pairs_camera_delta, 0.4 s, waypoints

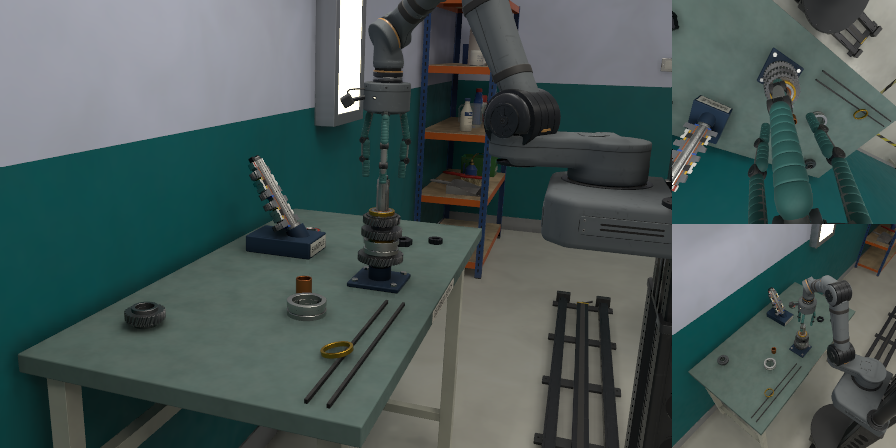R 105 -111 1485, -3 97 26, 81 17 -55, 76. Base. Camera 516, 2 -97 -25

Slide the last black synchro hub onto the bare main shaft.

position x=+16 y=-37 z=+52 rotation rx=-0.2 ry=-0.5 rz=-0.2 | base forward=+0 left=-1 turn_left=+0.0
